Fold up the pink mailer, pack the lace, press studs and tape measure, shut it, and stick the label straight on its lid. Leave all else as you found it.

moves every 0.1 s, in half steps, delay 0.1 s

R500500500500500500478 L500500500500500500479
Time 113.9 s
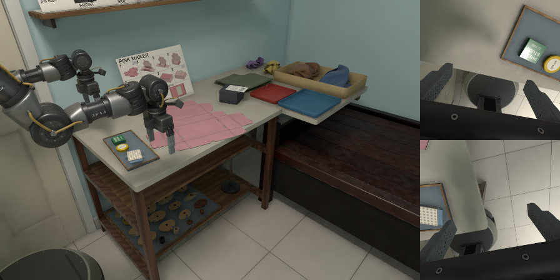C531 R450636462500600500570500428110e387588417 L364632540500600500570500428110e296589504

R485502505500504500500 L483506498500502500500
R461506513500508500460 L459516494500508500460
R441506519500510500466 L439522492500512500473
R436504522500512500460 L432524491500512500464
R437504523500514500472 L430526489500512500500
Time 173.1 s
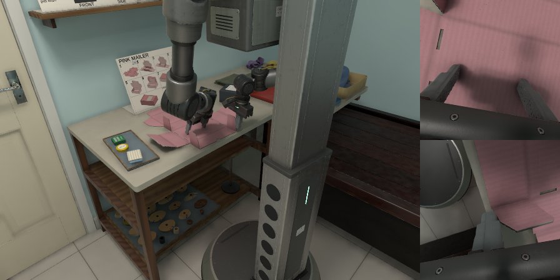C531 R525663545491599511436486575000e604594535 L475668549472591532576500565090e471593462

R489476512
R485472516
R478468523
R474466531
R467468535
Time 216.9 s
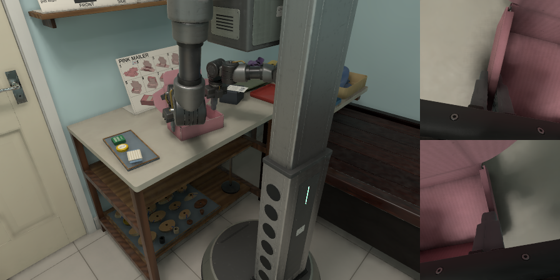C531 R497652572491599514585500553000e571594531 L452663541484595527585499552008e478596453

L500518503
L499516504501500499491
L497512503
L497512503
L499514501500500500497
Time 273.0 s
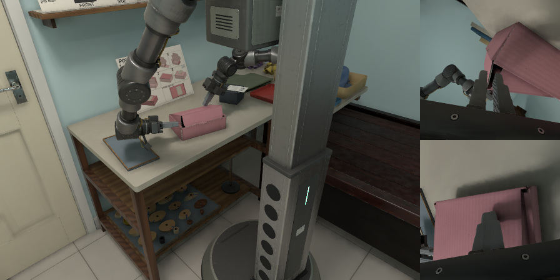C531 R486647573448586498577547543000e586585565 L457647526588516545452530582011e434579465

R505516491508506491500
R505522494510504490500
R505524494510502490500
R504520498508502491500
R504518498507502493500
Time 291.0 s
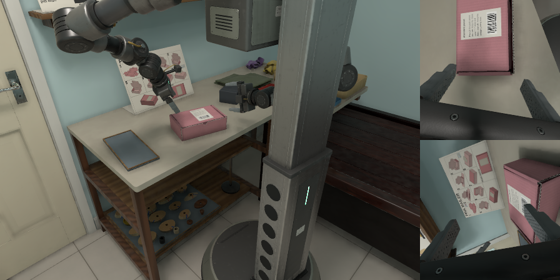C531 R515625544436527572513596475100e616593509 L457625532532587539522533408100e400537462

done
